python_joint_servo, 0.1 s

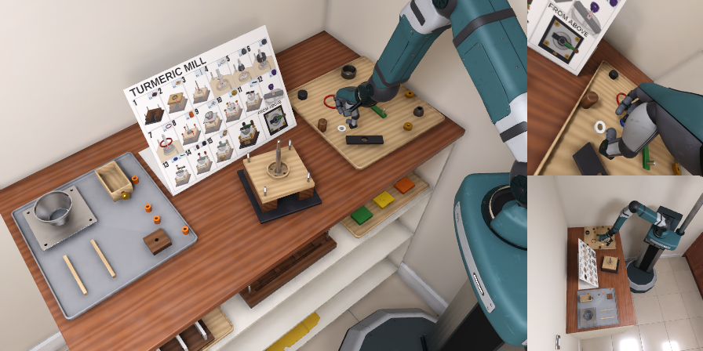R joints 69 56 106 -19 0, 272 -517 47, 0 1 -100, 35 -94 -1, 18, tips 17 23 106, 17 69 107, 6 43 72. Torso joints 861. Base. Camera 516 454 1029, -1 -62 -78, -100 3 -1
arm.servo_j([1.209, 0.982, 1.851, -0.329, 0.001])
arm.gripper.move(0.018)
arm.move_thumb(0.017, 0.023, 0.106)
arm.move_index(0.017, 0.069, 0.107)
arm.move_middle(0.006, 0.043, 0.072)
torso.move(0.861)
base.move(0.000, 0.000, 0.000)

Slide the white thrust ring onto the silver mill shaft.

arm.gripper.move(0.032)
arm.move_thumb(0.019, 0.011, 0.120)
arm.move_index(0.016, 0.086, 0.123)
arm.move_middle(0.005, 0.048, 0.096)
